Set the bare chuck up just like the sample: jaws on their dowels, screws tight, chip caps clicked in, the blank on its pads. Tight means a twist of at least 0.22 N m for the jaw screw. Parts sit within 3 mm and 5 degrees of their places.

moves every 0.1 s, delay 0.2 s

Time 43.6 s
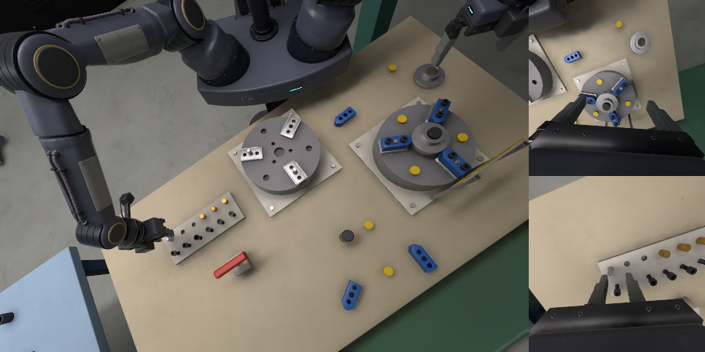C571 R393675258500600501594499534031e402564314 L584621345500600500599500514110e554527408

R499518500
R500508501
hold
hold
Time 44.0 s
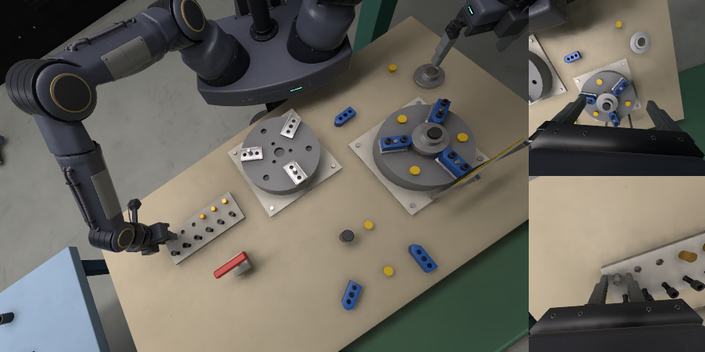C571 R392684257500600500595500532031e401570311 L584621345500600500599500514110e554527408

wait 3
R501499501
hold
R501499501
hold
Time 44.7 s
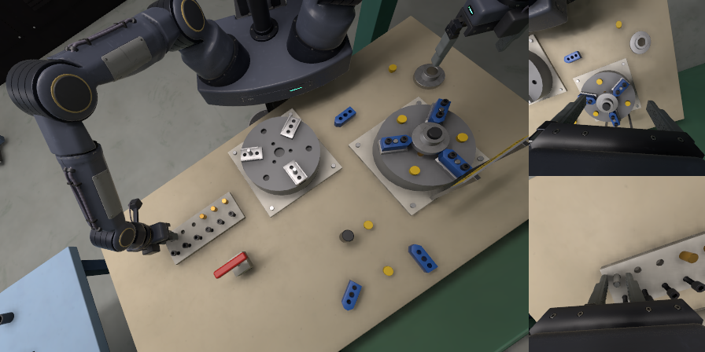C571 R392684257500600500595500532031e401570311 L584621345500600500599500514110e554527408

hold
R500499501500500500468
hold
hold
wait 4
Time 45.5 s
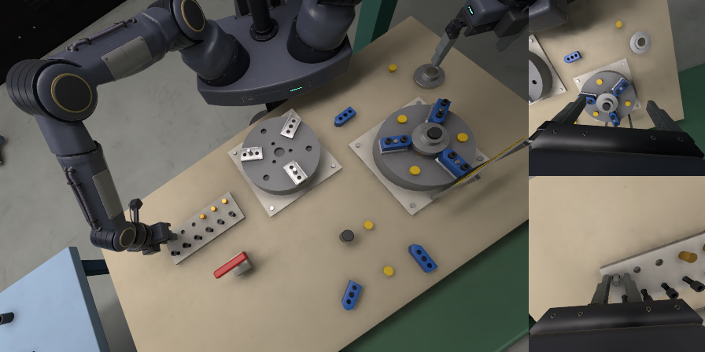C571 R392684257500600500595500532012e401570311 L584621345500600500599500514110e554527408

R501491501
R501480501
R509471507
R520468515
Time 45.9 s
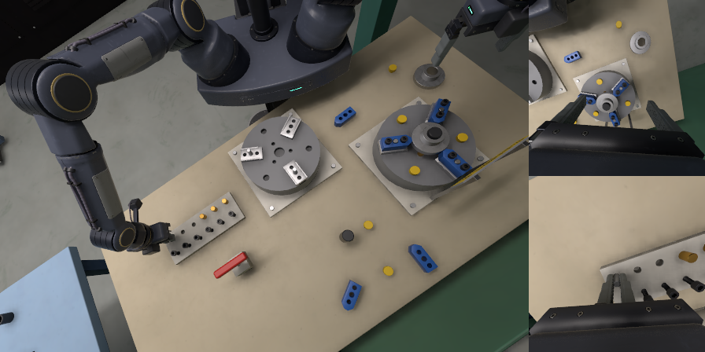C571 R392682257500600500595500532011e401568312 L583621345500600500599500514110e554527408

R530472523
R538480529
R543485532
R543486533
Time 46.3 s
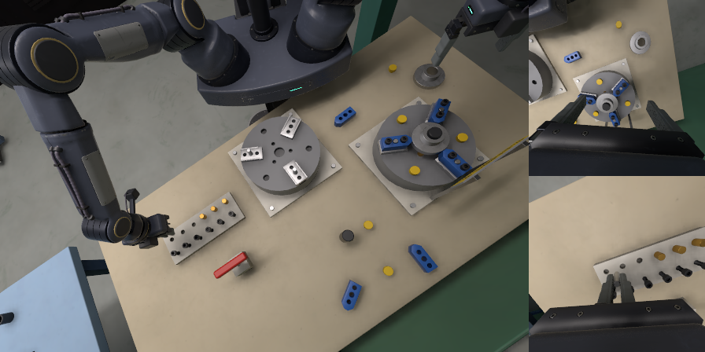C571 R401671264500600500595500532011e407555319 L584621345500600500599500514110e554527408

R542487534
R543487535
R543487535
R543487535501500500500
